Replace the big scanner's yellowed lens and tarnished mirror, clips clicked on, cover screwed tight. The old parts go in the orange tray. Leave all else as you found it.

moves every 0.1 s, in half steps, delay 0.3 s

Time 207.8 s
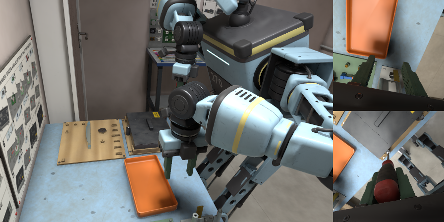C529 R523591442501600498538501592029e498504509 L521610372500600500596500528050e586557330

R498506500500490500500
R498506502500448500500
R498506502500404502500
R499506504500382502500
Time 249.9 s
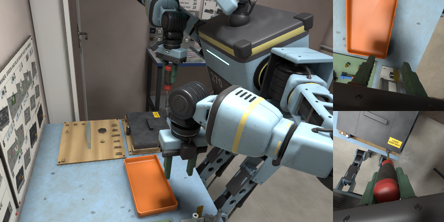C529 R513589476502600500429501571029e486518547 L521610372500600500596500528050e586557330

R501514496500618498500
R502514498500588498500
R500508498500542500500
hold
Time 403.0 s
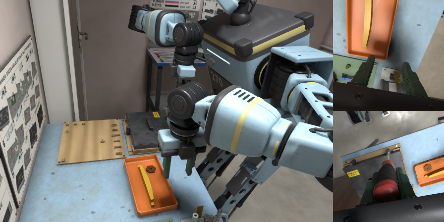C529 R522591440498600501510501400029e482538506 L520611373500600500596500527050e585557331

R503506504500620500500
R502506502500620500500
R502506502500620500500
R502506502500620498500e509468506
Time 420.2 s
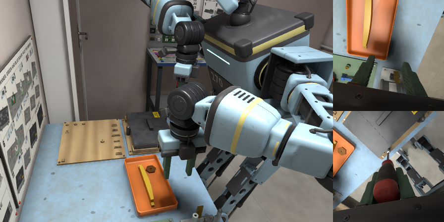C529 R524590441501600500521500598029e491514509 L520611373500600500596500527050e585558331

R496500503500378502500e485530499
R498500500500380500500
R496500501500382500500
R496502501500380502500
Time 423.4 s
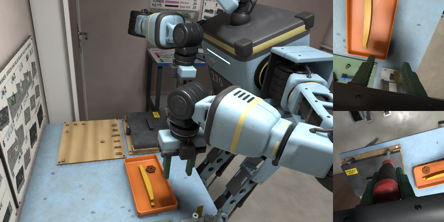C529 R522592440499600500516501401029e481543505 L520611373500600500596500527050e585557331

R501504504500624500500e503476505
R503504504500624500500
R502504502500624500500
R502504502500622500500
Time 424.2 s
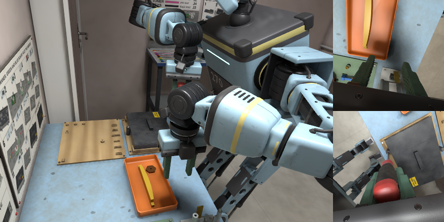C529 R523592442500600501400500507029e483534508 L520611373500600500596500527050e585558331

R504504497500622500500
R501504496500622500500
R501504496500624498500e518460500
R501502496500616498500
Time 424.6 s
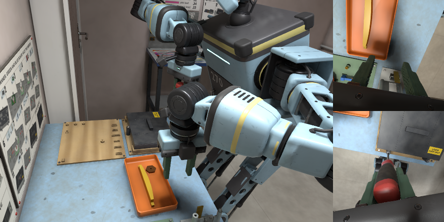C529 R524592442501600500443500582029e485527508 L520611373500600500596500527050e585558331

R502494498500574500500
R500486500500522500500
R500486502500456500500
R498492502500406500500
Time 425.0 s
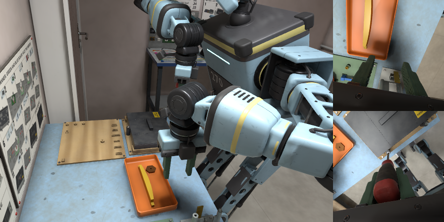C529 R524592441501600500522500598029e488519508 L520611373500600500596500527050e585558331

R496500503500384500500
R496500503500380500500
R496500503500380502500
R496500503500380502500e489528498
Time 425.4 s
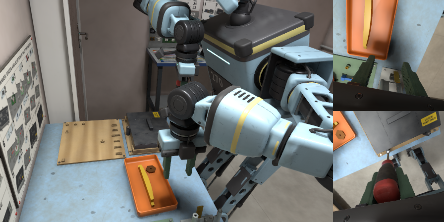C529 R524590441501600500481500598029e487521509 L520611373500600500596500527050e585558331

R498500502500380502500
R496500501500380500500
R496500499500380500500
R496502499500378500500e495524495
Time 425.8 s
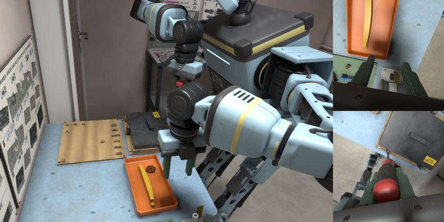C529 R523590442501600501412500547029e484529508 L520611373500600500596500527050e585558331

R498502498500380500500
R499500496500380500500
R499500496500380500500
R500500498500380502500
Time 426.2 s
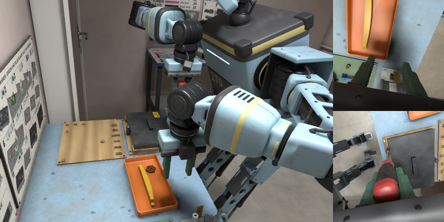C529 R522590442500600502408500460029e482535507 L520611373500600500596500527050e585558331

R500500498500382502500e497518496
R501500496500380500500
R501500496500380500500
R502500498500380500500e499516496
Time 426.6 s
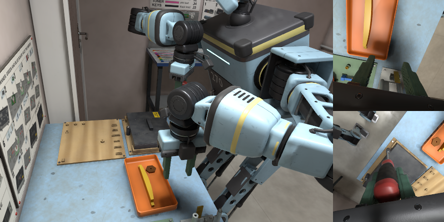C529 R522590441498600501474501403029e481541506 L520611373500600500596500527050e585558331

R502498498500380500500
R502502500500380500500
R504512499500378500500
R504518499500386502500
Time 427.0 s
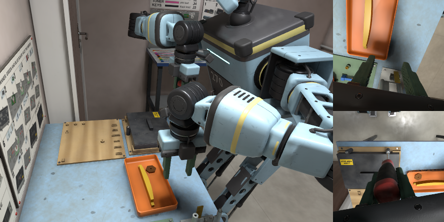C529 R522590440499600500558501419029e481545505 L520611373500600500596500527050e585557331

R502512500500430502500
R500508502502476500500
R500508502502496500500
hold
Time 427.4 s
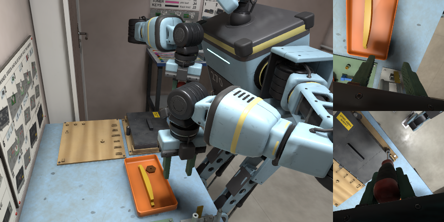C529 R523591440499600499599501489029e481550504 L520611373500600500596500527050e585557331

R500506500
R500498500
R500488502e500482502
R509482502e502474500
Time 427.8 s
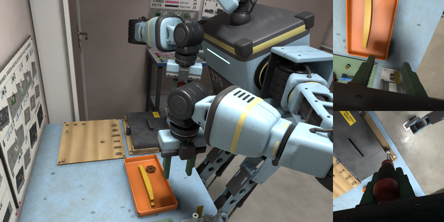C529 R523591440499600499600501494029e481550504 L520611373500600500596500527050e585557331

R515482501e504474497
Re504482497
R502496500
hold
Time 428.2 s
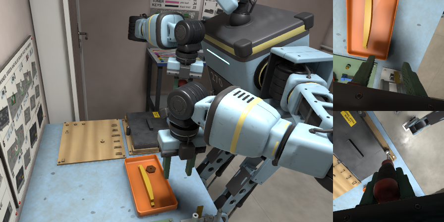C529 R524589440499600499600501493029e481547504 L520611373500600500596500527050e585558331

hold
R493506497
R487514495
R487516497
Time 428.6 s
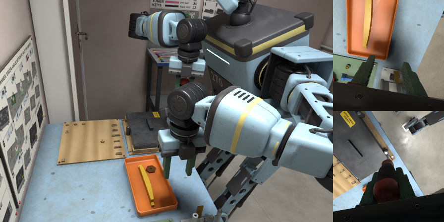C529 R525588440499600500600501493029e482545503 L520611373500600500596500527050e585558331

R494512499
R500512500
R500512498
R500510498
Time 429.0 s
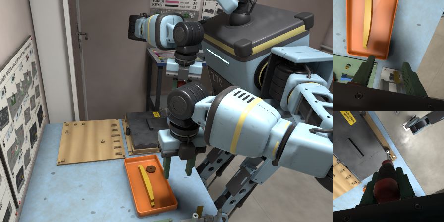C529 R523591439499600500600501493029e481546504 L520611373500600500596500527050e585558331

hold
hold
R498508500500548500500
R496508503500598500500
R495506503500620498500
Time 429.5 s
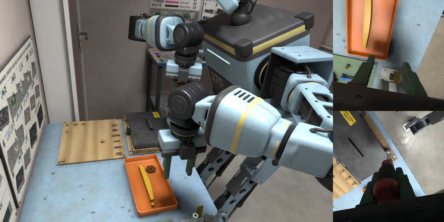C529 R523591439499600500600501493029e481547504 L520611373500600500596500527050e585558331

R495506503500622498500
R497506505500620498500
R499506504500622500500e500482508
R499506504500622500500
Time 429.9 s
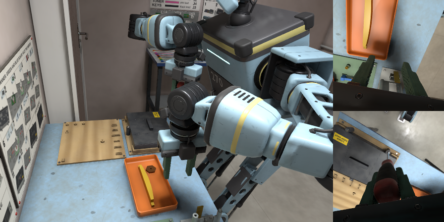C529 R522592440500600500580500440029e481545505 L520611373500600500596500527050e585558331

R499506504500624498500
R501506504500620498500e502480508
R503506504500620498500
R505506503498622500500
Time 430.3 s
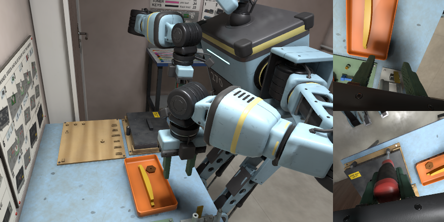C529 R522592441499600500503500400029e481542506 L520611373500600500596500527050e585558331

R505506503498622500500
R504506501498622498500e505476505
R504506499500622498500
R504506499500622498500
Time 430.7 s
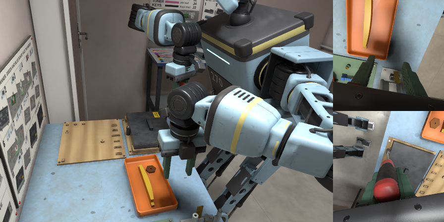C529 R522592442500600501424500435029e482537508 L520611373500600500596500527050e585558331

R506506499498622500500
R505506497498622500500e514466497
R505506495500622498500
R503506495500622498500
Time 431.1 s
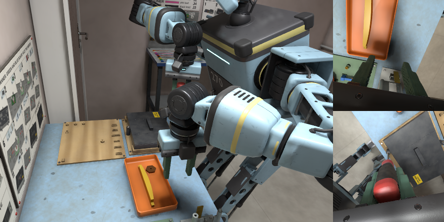C529 R523592442501600500402500518029e483531509 L520611373500600500596500527050e585558331

R503506495500622498500
R503506493500622500500
R503504493500616500500e522460495
R501496496498572500500
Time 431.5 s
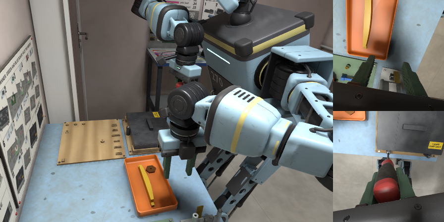C529 R524592442500600500452500588029e486525508 L520611373500600500596500527050e585557331

R502486500498518500500
R500486502498456500500
R499494504500408500500
R497500505500384500500
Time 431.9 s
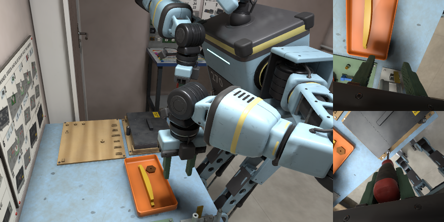C529 R524592441499600500525500597029e489518508 L520611373500600500596500527050e585558331

R497500505500380502500
R497500505500380502500
R496500503500378502500e486530503
R494500501500380500500
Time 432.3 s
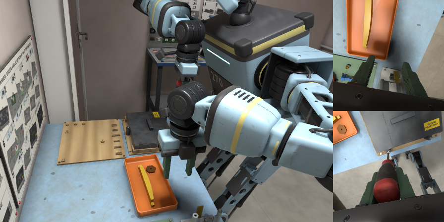C529 R524590441500600499470501595029e486522509 L520611373500600500596500527050e585558331

R494500501500380502500
R496500501500380502500
R496502499500380502500e493524497
R495502497500380500500
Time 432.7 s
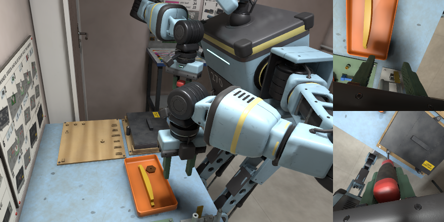C529 R523590442500600500407500536029e483530509 L520611373500600500596500527050e585558331

R495500497500380500500
R497500496500380500500
R499500496500378502500
R499500494500380502500e498518492
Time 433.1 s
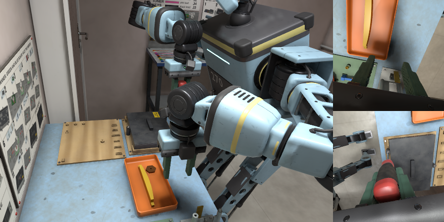C529 R522590442500600500413500450029e482536508 L520611373500600500596500527050e585558331

R501500494500378500500
R501500496500380500500
R501500496500380502500e500516492
R504500497500380502500
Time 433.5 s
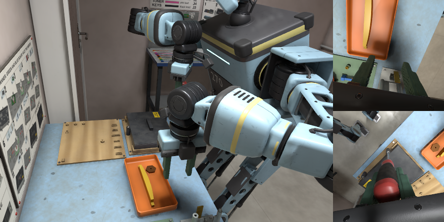C529 R522590441500600500485500401029e481541507 L520611373500600500596500527050e585558331

R505502497500378500500
R506512499500378500500
R504516499500388500500e499518496
R502512500500430500500
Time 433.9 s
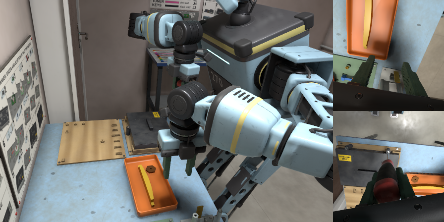C529 R522590440499600500567501426029e481545505 L520611373500600500596500527050e585558331

R500506500500474500500
hold
hold
R498508500500550500500
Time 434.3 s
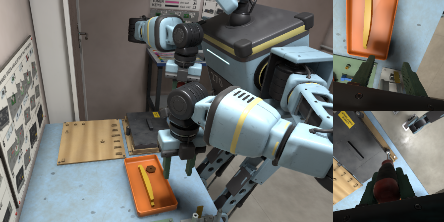C529 R523592440500600500600500491029e481549504 L520611373500600500596500527050e585558331

R496508501500598500500
R494508501500620500500
R494508501500622500500
R495508503500620500500
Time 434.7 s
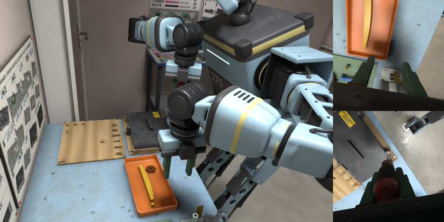C529 R523592440500600500598500481029e481548504 L520611373500600500596500527050e585558331

R497508505500620500500
R497508505500622500500
R499508504500622500500
R499508504500622500500e500478510
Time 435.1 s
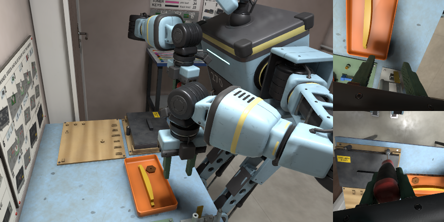C529 R522592440500600501549500413029e481546505 L520611373500600500596500527050e585558331

R499508506500620500500
R501508506500620500500
R503508504500620500500
R503506504500622500500
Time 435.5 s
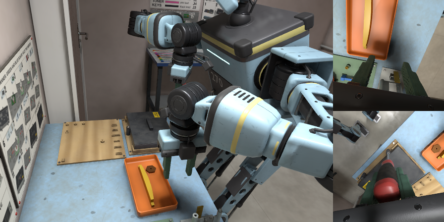C529 R522592441500600500463500407029e481542507 L520611373500600500596500527050e585558331

R504506501500620500500
R504506501500622500500
R504506499500624500500e508474498
R504506499500624498500
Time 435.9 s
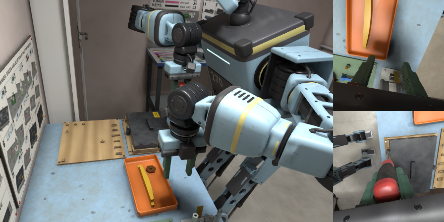C529 R522592442500600500405500468029e481538508 L520611373500600500596500527050e585558331

R504506497500622498500e510470500
R504506497500622498500
R503506495500624498500
R503506495500624498500
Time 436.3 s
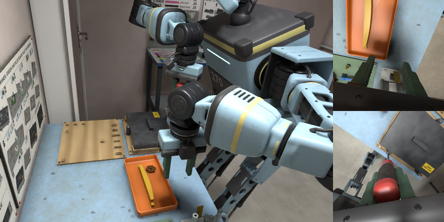C529 R523592442500600500415500552029e483533508 L520611373500600500596500527050e585557331

R503506495500620498500
R501506496500594498500
R498500500500466500500
hold
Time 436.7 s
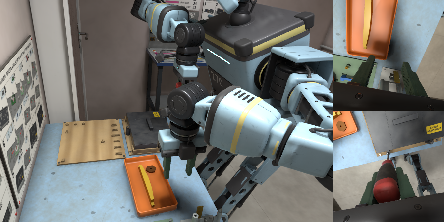C529 R524592441500600499485500599029e485526508 L520611373500600500596500527050e585557331

hold
hold
R500500500
R500502500
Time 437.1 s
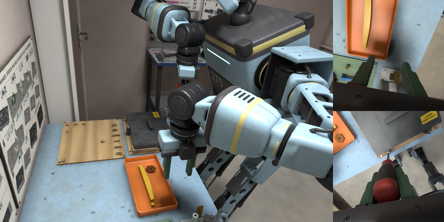C529 R524592441500600500493500600029e485526508 L520611373500600500596500527050e585558331

R500504500500494502500
R500506498500518500500
R501508496500564500500
R501506496500580500500
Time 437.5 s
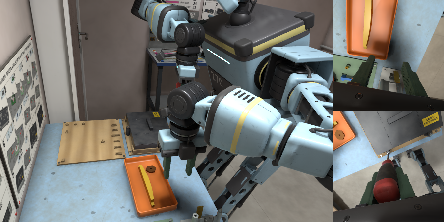C529 R524592441500600500491500600029e485526508 L520611373500600500596500527050e585557331

R499506496500548500500
R500506498
hold
hold
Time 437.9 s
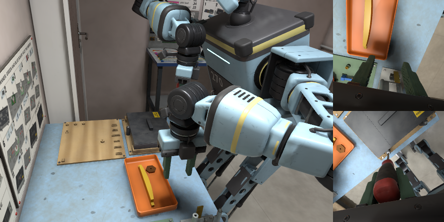C529 R524592441499600500523500597029e486524507 L520611373500600500596500527050e585557331

hold
R500506500498514498500
R500506498498542498500
R497506496500568498500
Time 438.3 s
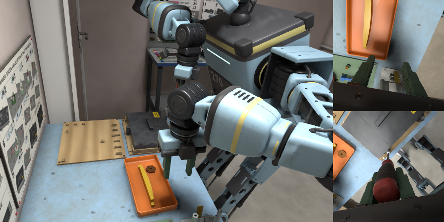C529 R524592440499600500528500596029e487523507 L520611373500600500596500527050e585557331

R497506496500554498500
R500506498
hold
hold
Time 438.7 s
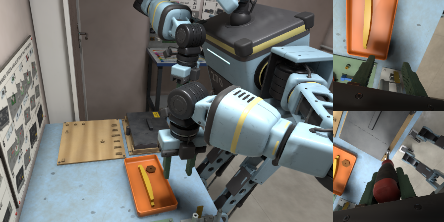C529 R524592440499600500553500585031e488522507 L520611373500600500596500527050e585557331

R500488502500466500500
R501472504500426500500
R498472511500410500500
R494484520500414502500e488512519
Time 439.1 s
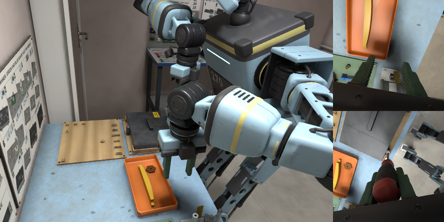C529 R524592440499600500554501584030e488521507 L520611373500600500596500527050e585557331

R491492524500408502500e487514523
R489492527502394502500
R490494529502390502500
R490492529500388500500
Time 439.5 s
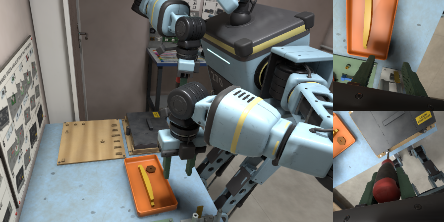C529 R523587443499600499492501600030e485524510 L520611373500600500596500527050e585557331

R490492529500388500500
R490492529500388502500
R492494528502386502500
R491496526502388502500e490522521
